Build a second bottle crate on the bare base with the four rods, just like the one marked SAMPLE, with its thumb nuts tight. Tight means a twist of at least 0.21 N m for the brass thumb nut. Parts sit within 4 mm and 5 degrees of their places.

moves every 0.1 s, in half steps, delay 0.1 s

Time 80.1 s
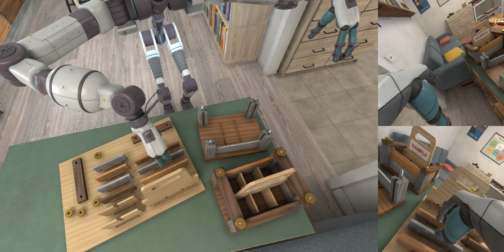C560 R456665317500600500542500409019t521538654i533578654m509578654e337598379 L616618403500600500466500594119t521514652i530370654m506370654e618629521

R482520499
hold
R502500501
hold
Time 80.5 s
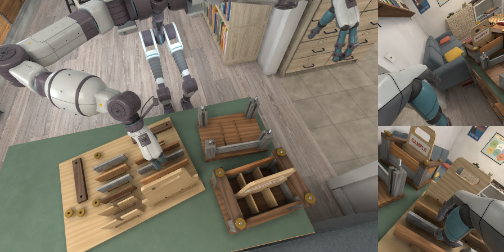C560 R453669317501600500543499410019t521538654i533578654m509578654e333601381 L616618403500600500466500594119t521514652i530370654m506370654e618629521

R500502500502500501500
R499506497e504494498
R499514497
R500528500
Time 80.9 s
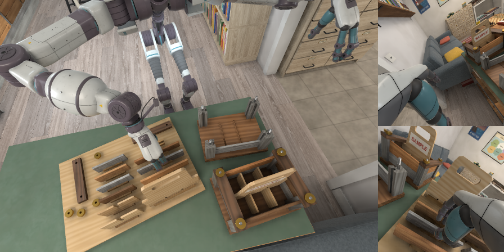C560 R453670316500600500543500410019t521538654i533578654m509578654e334601381 L616618403500600500466500594119t521514652i530370654m506370654e618629521

R500540500t500504499i500499500m500498500
R500544500t500506499i500496500m500495500
R500538500t500506500
R500520500i500495500m500495500
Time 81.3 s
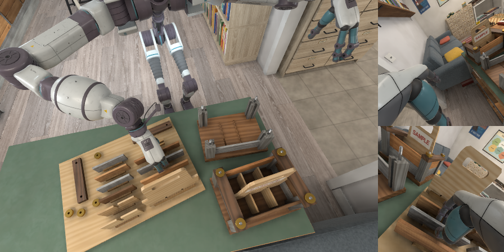C560 R453678317500600501543501410013t521542653i533575655m509575654e334604380 L616618403500600500466500594119t521514652i530370654m506370654e618629520

R500506500t500503500i500495500m500495500
R500500500t500505500i500495500m500495500
Rt500501500i500495500m500500499
Rt501508498i499497499m500497498
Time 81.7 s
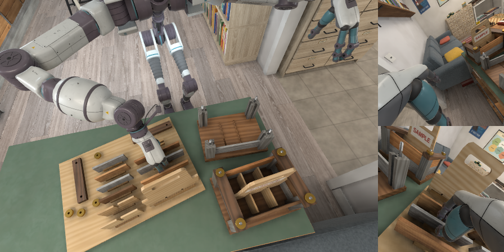C560 R453680317500600500543500410006t521544654i534571655m509570655e334605380 L616618403500600500466500594119t521514652i530370654m506370654e618629520

R500496500t502521492i498492496m499491495e503490499
R500474500t504532486i497486493m499485493
R500450500t504534485i497484493m498484492
R499444502i497483493
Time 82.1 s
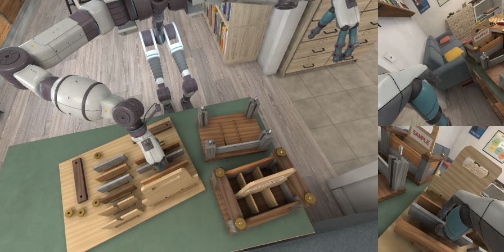C560 R453676316500600500543500410003t522547653i533570654m510570654e334603380 L616618403500600500466500594119t521514652i530370654m506370654e618629521

R500446500
R501468498
hold
hold
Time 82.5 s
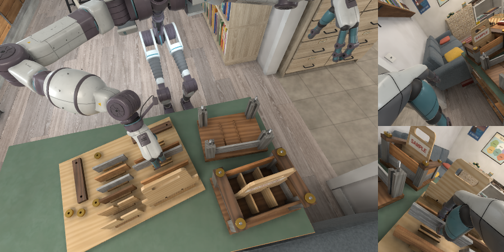C560 R453667317500600500543500410003t521547653i533570654m508570654e333600381 L616618403500600500466500594119t521514652i530370654m506370654e618629521

hold
R508472507e505478499
R518440513499502502500
R528406519499504502500
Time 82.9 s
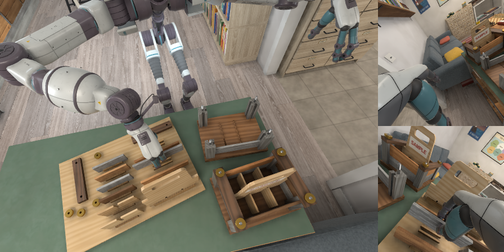C560 R454663317500600500542500409003t521547653i533570654m508570654e334599381 L616618403500600500466500594119t521514652i530370654m506370654e618629521

R536390526500506500500e526454492
R551386536500508500500e538440487
R567394548499508502500
R583410557499508502500
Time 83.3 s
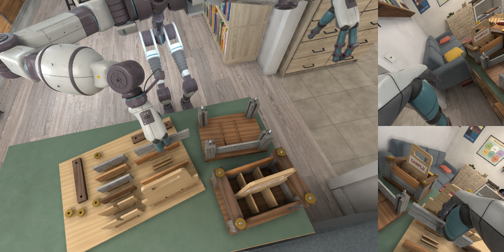C560 R463640324500600499538499407003t521547653i533570654m508570654e339589379 L616618403500600500466500594119t521514652i530370654m506370654e618629520

R594430566499510502500e586446471
R601444570499510502500e597442473
R603450574499508502500e606444476
R605458575500508500500e612452479
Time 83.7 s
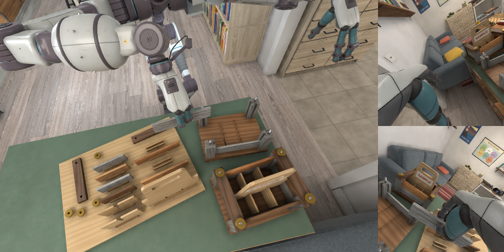C560 R483625338499600499531499405003t521547653i533570654m508570654e357577373 L616618403500600500466500594119t521514652i530370654m506370654e618629520

R605466575500510500500e617452485
R605474575499510502500e622456490
R604480572499508502500e620462496
R599494569500508500500e616472500
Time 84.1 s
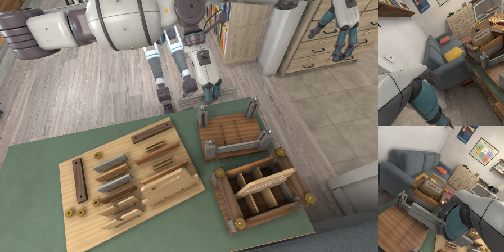C560 R506618354499600498524498403003t521547653i533570654m508570654e382566369 L616618403500600500466500594119t521514652i530370654m506370654e618629520

R590506564498508499500e609482503
R575526555498508499500e596496502
R558548543500506500500e579512499
R536562526e551524495
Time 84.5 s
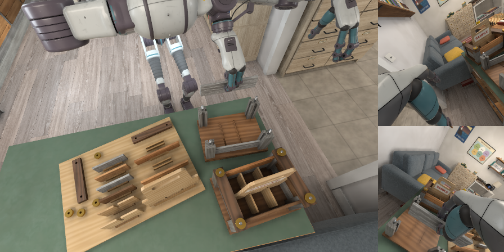C560 R525622367498600498518498402003t521547653i533570654m508570654e405562370 L616618403500600500466500594119t521514652i530370654m506370654e618629520

R516568512500502500500e527526493
R500562500
R495550497
R494528499
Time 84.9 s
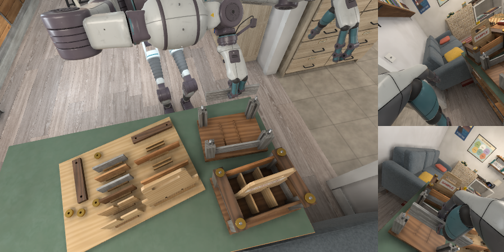C560 R528635369498600498517498401003t521547653i533570654m508570654e413568368 L616618403500600500466500594119t521514652i530370654m506370654e618629520

R497508501
hold
R500500500t503532486m500484493
hold
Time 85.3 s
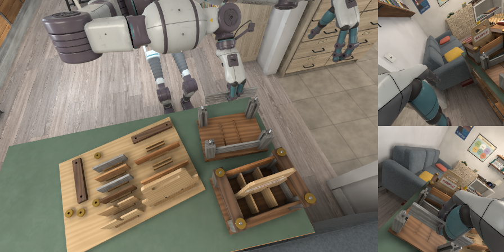C560 R527638369498600497517498401003t521547653i533570654m508570654e413570367 L616618403500600500466500594119t521514652i530370654m506370654e618629521

R500504500498500499500
R500510500
R500528500
R500542500e503516495
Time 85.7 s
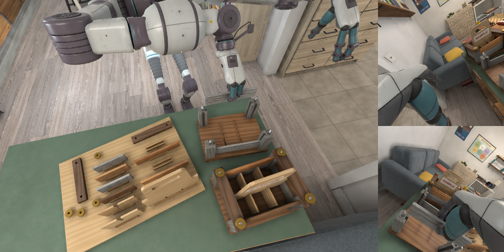C560 R527639369499600497517497401003t521547653i533570654m509570654e413570367 L616618403500600500466500594119t521514652i530370654m506370654e618629521

R500544500
R500538500
R502530501
R500522500
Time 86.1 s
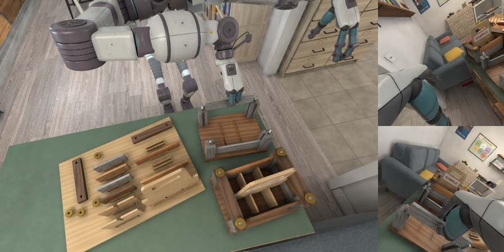C560 R527649369499600497517497401003t521547653i533570654m509570654e414575366 L616618403500600500466500594119t521514652i530370654m506370654e618629521

R500510500
hold
hold
R500522500499500502500
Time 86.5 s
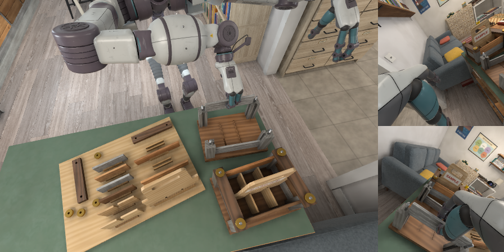C560 R527651369499600497517497401003t521547653i533570654m509570655e414577366 L616618403500600500466500594119t521514652i530370654m506370654e618629521

R500544500496500502500e514512499
R500558500
R500560500499502502500
R499562502
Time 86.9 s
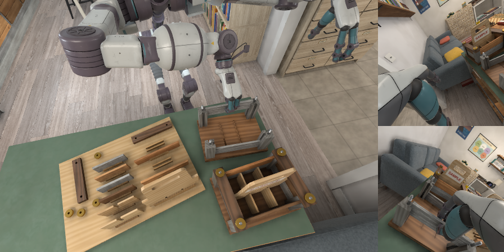C560 R527660369497600495517496401003t521547653i533570654m509570654e417580365 L616618403500600500466500594119t521514652i530370654m506370654e618630520

R500560500500500500500e510532494 Le499500502
R500556500e509528496
R500546500e506524497 Le500496507
R499534502e502520497
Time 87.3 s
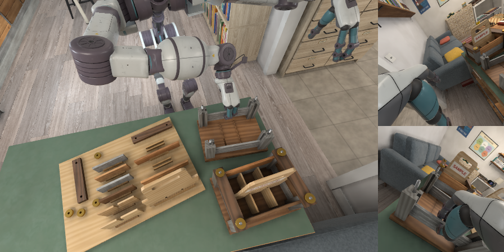C560 R527673369497600496516496401003t521547653i533570654m509570655e419587364 L616618403500600500466500594119t521514652i530370654m506370654e618630520

R500518500e501510498
R499512502
R500504500
hold
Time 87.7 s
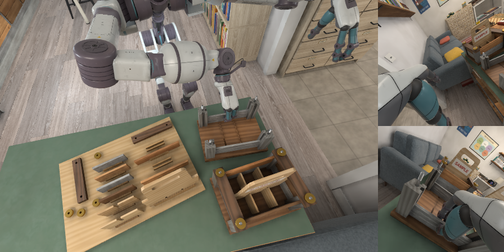C560 R527677369497600495516496401003t521547653i533570654m509570654e420590364 L616618403500600500466500594119t521514652i530370654m506370654e618629521

hold
Rt502517494i499491497m499492496
R500500500t501500500i500499500m500499500
Rt500499500i500501500m500501500
hold
Rt500500499i500501500m500501500
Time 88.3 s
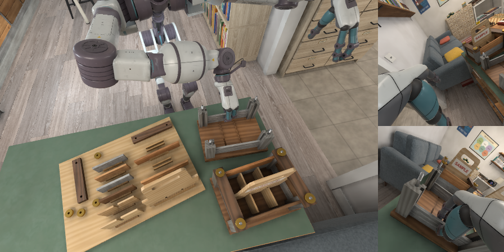C560 R527676369497600495516496401006t521545653i534571655m509571655e420590364 L616618403500600500466500594119t521514652i530370654m506370654e618629521

Ri500501500m500501500
Rt500496500i500505500m500505500
Rt500493500i500508499m500508499
Ri500506500m500506499
Rt500497500i500502500m500502500
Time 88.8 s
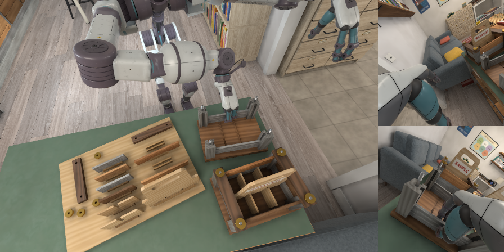C560 R527677369497600495516496401015t521541653i533576654m509576655e420590363 L616618403500600500466500594119t521514652i530370654m506370654e618629521

R500496500
R500474500
R500446500e491468504
R498414499e486450508
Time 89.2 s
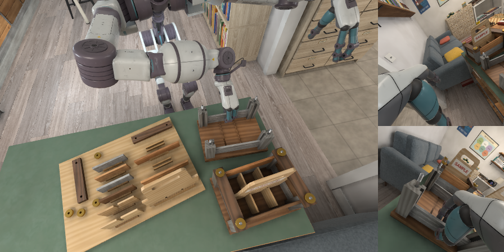C560 R527674369497600495516496401020t521538653i533578654m509578655e419589364 L616618403500600500466500594119t521514652i530370654m506370654e618629521

R494392494e472436509
R468398472500496500500e441448505
R437418445502494501500e402460501
R416432426503494499500e385472503
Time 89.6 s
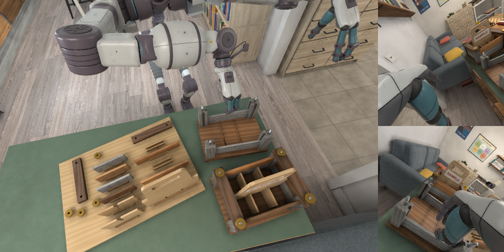C560 R525654367497600495517495402020t521538653i533578654m509578655e412578365 L616618404500600500466500594119t521514652i530370654m506370654e618629521

R410442420503494499500e377486505
R409452422501494498500e378492510
R410454420501494498500e383498515
R408456419503492499500e387502520
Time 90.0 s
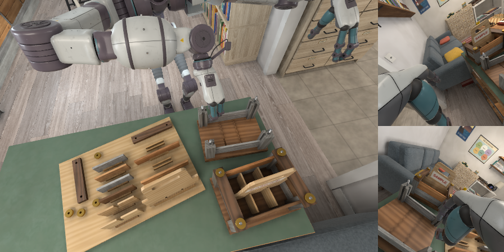C560 R506641351498600496522497403020t521538653i533578654m509578655e386573366 L616618403500600500466500594119t521514652i530370654m506370654e618629521

R405458420502492501500e392506523
R404460419500494500500e404508525
R406464418501494498500t500501500e410508528
R408468419501494498500t500502500m500499500e417514528
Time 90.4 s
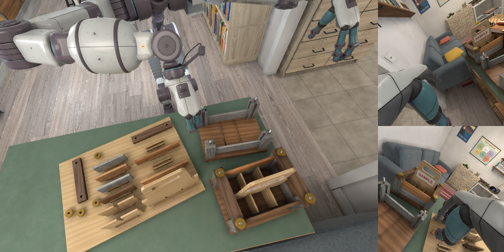C560 R485631333498600497528497404020t521538653i533578654m509578655e363574371 L616618403500600500466500594119t521514652i530370654m506370654e618629521

R408472419500494500500t501506499i500499500m500497499e427516527
R409480422502494501500t500499500i500501500m500499500e431518527
R411486423501494498500t500499500i500500501e442520524
R412496424501494498500e448522523
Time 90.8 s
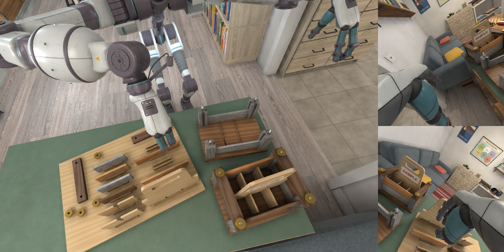C560 R465626316499600498532499405015t522541653i533578654m509576654e346578377 L616618403500600500466500594119t521514652i530370654m506370654e618629521

R416504426500494500500i500499500m500501500e457524519
R418514430500494500500e463526516
R422522432500496500500e469522514
R426530436500496500500
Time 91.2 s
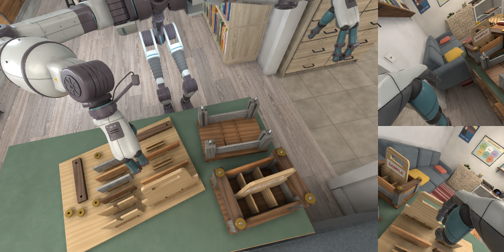C560 R446626300500600499537500407018t521539653i533577655m509577654e337583382 L616618403500600500466500594119t521514652i530370654m506370654e618629521

R430536441500496500500
R435542444500496500500
R440546449e485524505
R446552453498498499500e489522503
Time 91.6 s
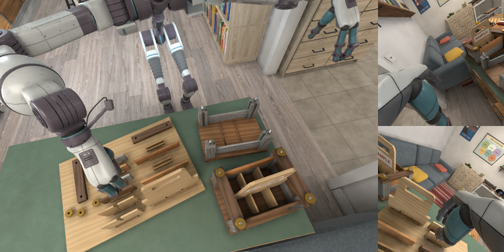C560 R431634287500600500540500408018t521539653i533577654m509577654e332589384 L616618403500600500466500594119t521514652i530370654m506370654e618629521

R449554457498498499500e488522505
R453560461500498500500e492524502
R457560463e495522501
R462562466500498500500
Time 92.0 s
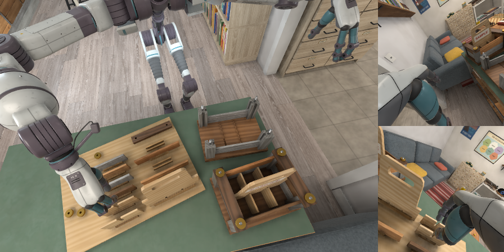C560 R420645277500600500542500409018t521539653i533577654m509577654e330593384 L616618403500600500466500594119t521514652i530370654m506370654e618629521

R466556471
R472552477
R480540484
R489522491
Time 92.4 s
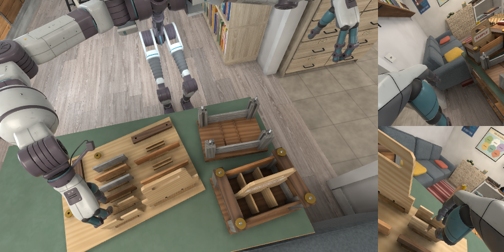C560 R412658271500600501543501410018t521539653i533577654m509577654e330599383 L616618403500600500466500594119t521514652i530370654m506370654e618629521

hold
hold
hold
R500506500
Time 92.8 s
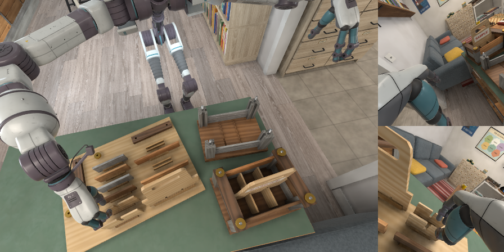C560 R411661269500600500543500410018t521539653i533577654m509577654e330600383 L616618403500600500466500594119t521514652i530370654m506370654e618629521

R500514500498498499500
R500530500
R500542500i500499500m500498500e501510498
R500546500t500503500i500496500m500495500e505506496
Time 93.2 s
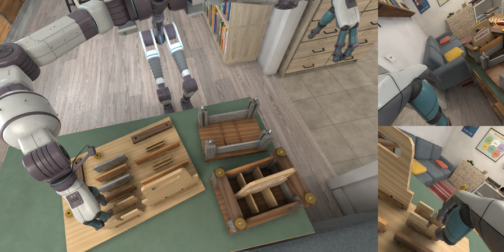C560 R411664269500600500543499410018t521539653i533577654m509577654e329602384 L616618403500600500466500594119t521514652i530370654m506370654e618629521

R502538501e500510500
R499524502t500503500i500495500m500495500
Rt500503500i500495500m500495500
Rt500503500i500495500m500495500
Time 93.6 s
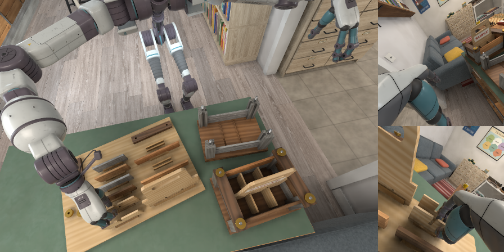C560 R411672270500600500543500410010t521542653i533573654m509572654e330604383 L616618403500600500466500594119t521514652i530370654m506370654e618629521

Rt500503500i500495500m500495500
Rt500503500i500495500m500495500
Rt500504499i500498499m500497499
Rt502518494i498493497m499493496
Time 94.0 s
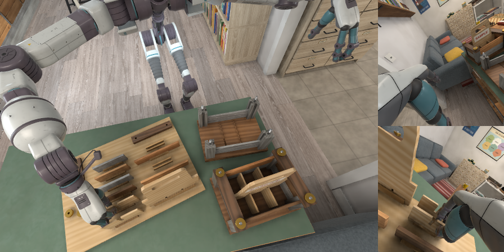C560 R411672269500600500543499410004t521544653i534568655m509567655e330604383 L616618403500600500466500594119t521514652i530370654m506370654e618629521

R500498500t504530487i497488494m498488492
R502476501t504533485i497485493m498485491
R502452501t504532486i497484493m498484491
R500440500
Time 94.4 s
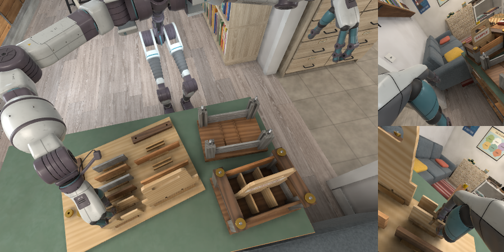C560 R411670269500600500543499410000t522547652i534567654m508567654e330603383 L616618403500600500466500594119t521514652i530370654m506370654e618629521

R500444500
R500468500
R501490498
Re504490498
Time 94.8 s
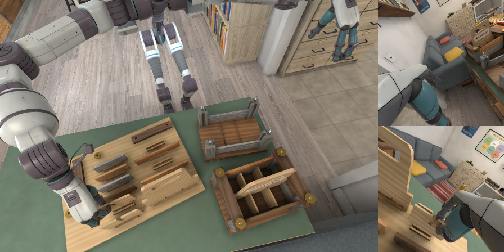C560 R411660270501600499543499410000t522547652i534567654m504566654e329600384 L616618403500600500466500594119t521514652i530370654m506370654e618629521

hold
hold
R508474507500496500500
R518446513500490500500
